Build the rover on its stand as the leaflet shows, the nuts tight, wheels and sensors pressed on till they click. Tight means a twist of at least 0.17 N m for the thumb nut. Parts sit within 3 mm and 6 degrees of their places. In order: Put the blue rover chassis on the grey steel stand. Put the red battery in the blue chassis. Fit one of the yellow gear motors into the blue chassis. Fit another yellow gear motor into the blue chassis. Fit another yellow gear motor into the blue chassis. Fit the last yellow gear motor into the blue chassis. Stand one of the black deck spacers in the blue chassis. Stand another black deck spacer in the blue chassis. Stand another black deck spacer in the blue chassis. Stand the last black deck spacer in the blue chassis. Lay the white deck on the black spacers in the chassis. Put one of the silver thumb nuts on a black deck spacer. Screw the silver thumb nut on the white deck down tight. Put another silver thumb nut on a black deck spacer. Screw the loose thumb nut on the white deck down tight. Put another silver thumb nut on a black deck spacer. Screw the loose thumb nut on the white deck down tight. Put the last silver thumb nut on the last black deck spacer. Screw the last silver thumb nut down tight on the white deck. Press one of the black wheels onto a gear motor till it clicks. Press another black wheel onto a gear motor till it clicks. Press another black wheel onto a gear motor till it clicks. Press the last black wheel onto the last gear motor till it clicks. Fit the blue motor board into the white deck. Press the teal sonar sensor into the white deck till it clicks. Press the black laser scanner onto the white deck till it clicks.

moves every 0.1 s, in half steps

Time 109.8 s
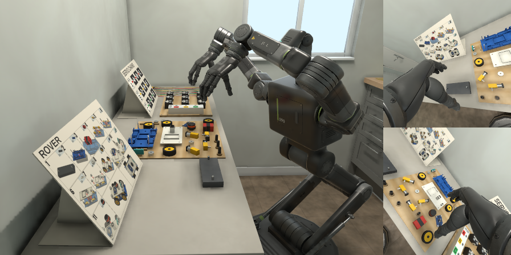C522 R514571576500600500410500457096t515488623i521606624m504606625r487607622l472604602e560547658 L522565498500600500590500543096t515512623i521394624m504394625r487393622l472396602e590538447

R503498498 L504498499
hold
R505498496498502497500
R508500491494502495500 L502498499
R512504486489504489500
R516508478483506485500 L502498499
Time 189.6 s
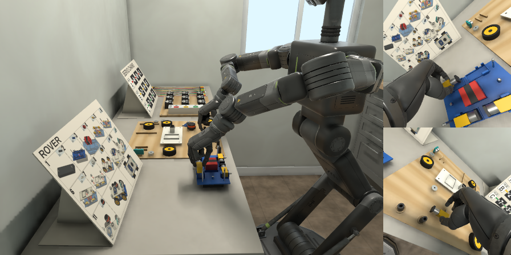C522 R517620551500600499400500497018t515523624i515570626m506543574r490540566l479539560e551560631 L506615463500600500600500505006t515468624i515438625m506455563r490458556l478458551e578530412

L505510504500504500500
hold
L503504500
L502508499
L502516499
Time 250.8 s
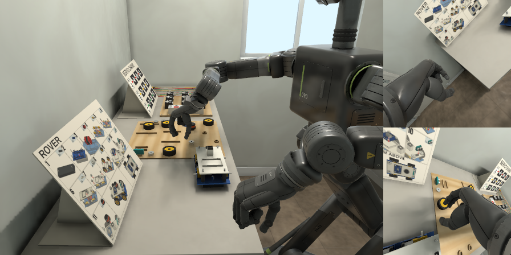C522 R488605503498600499417499556035t515522625i523572625m506572625r490540566l479540559e528557566 L531596364500600500597500477015t515474624i516432625m506456574r490460566l479461560e630540342

R464514636500544500500e537498570
R463516639500544500500e537498565
R464516636500544500500e536498556
R464516636502544499500e534498547
R464518636502544499500e531498540
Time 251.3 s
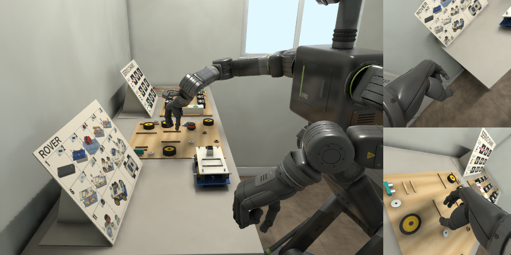C522 R479609537499600499444500583035t515522625i523572625m506572625r490540566l479540559e537557582 L531596364500600500597500477015t515474624i516432625m506456574r490460566l479461560e630540342

R464518636500542500500e527496535
R464518636500542500500e522496529
R464518636500542500500e519498521
R465518635500540500500e511502511
R465520635503538500500e505502504
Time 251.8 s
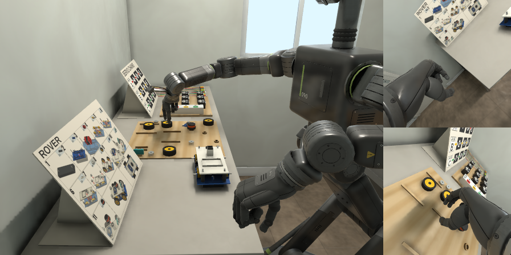C522 R470614571500600499478501598035t515522625i523572625m506572625r490540566l479540559e543556588 L531595364500600500597500477015t515474624i516432625m506456574r490460566l479461560e630539342

R463520635503534500500e494504492
R463522629501532502500e484506482
R468524616500530500500
R475524592501524502500
R485514552501514502500
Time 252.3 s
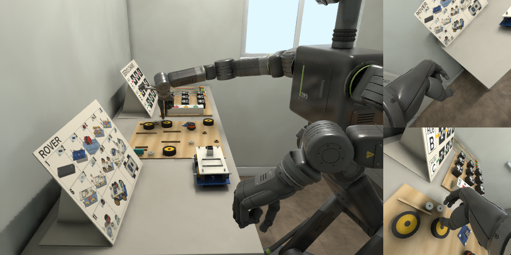C522 R462620601500600499505501600035t515522625i523572625m506572625r490540566l479540559e539558583 L531596364500600500597500477015t515474624i516432625m506456574r490460566l479461560e630540342

R495504519
hold
hold
hold
hold
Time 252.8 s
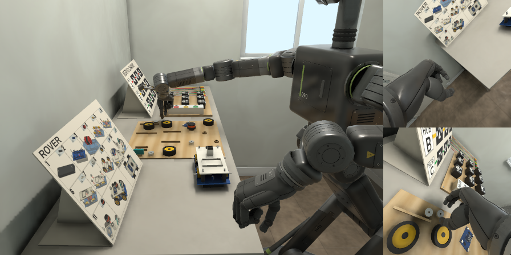C522 R461621604500600500507500600035t515522625i523572625m506572625r490540566l479540559e538558582 L531596364500600500597500477015t515474624i516432625m506456574r490460566l479461560e630540342

hold
R499500496
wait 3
Li499500500
Lt500504501i500494502m500500505
Lt500516502i502484502m499496522
